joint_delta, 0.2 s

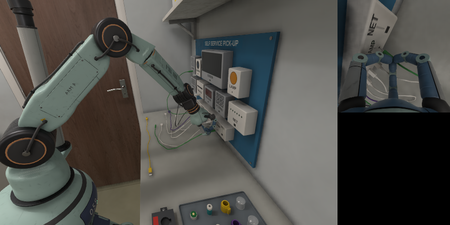R joints -21 35 96 132 -19 65, 597 191 108, 49 -2 -87, -87 2 -49, 4, tips 0 -12 130, 8 2 134, -9 2 134. Torso joints 255. Base. Camera 320 -439 539, 12 90 -42, 98 -17 -9

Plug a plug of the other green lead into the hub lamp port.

R501502496506499493496t500500500i492498496m508498495 B500500500
